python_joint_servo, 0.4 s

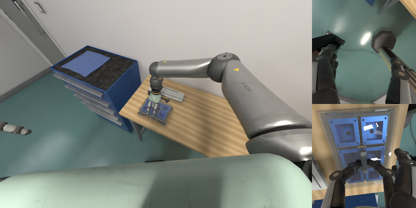R joints 86 9 -110 75 -69 6 6, 543 -30 79, -7 3 -100, -87 49 8, 7, tips 0 -13 144, 23 77 145, 0 12 146, -23 78 145. L joints 35 131 -20 133 -80 38 -153, 266 474 406, 0 0 -100, 0 -100 0, 126, tips 0 76 145, 23 -74 147, 0 -74 147, -23 -74 147. Torso joints 866. Base. Camera 126 -2 721, 56 -4 -83, -7 -100 0
right.servo_j([1.508, 0.165, -1.918, 1.303, -1.208, 0.110, 0.101])
right.gripper.move(0.007)
right.move_thumb(0.000, -0.013, 0.144)
right.move_index(0.023, 0.077, 0.145)
right.move_middle(0.000, 0.012, 0.146)
right.move_ring(-0.023, 0.078, 0.145)
left.servo_j([0.602, 2.288, -0.345, 2.318, -1.402, 0.665, -2.678])
left.gripper.move(0.126)
left.move_thumb(0.000, 0.076, 0.145)
left.move_index(0.023, -0.074, 0.147)
left.move_middle(0.000, -0.074, 0.147)
left.move_ring(-0.023, -0.074, 0.147)
torso.move(0.866)
base.move(0.000, 0.000, 0.000)

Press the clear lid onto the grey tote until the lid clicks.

right.servo_j([1.503, 0.166, -1.919, 1.291, -1.204, 0.117, 0.090])
right.gripper.move(0.000)
right.move_thumb(0.000, 0.017, 0.125)
right.move_index(0.023, 0.078, 0.145)
right.move_middle(0.000, -0.034, 0.112)
